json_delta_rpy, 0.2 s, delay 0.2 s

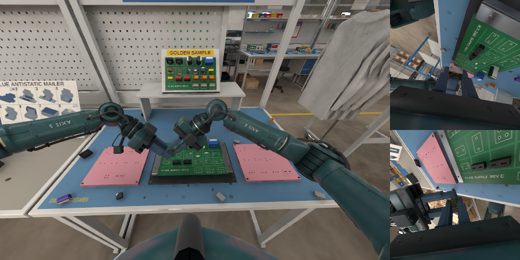R 423 71 140, -18 72 -67, -18 -69 -70, 12. L 422 84 135, -17 -74 -65, 97 1 -26, 27. Base. Camera 115 -3 480, 78 -2 -63, -3 -100 0

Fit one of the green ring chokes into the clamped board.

{"right": {"grip": 0.00}, "left": {"grip": 0.37}}
